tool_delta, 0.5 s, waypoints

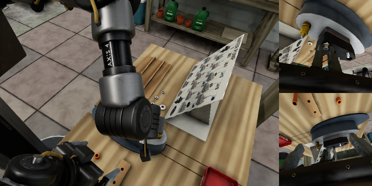R -85 477 158, 35 81 47, -80 0 60, 110. L 42 518 291, 8 88 46, -98 -1 18, 12. Base. Camera 1468, 4 77 63, 100 -5 0

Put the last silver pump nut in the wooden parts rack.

R500500500 L500499499479500459488 B500500500
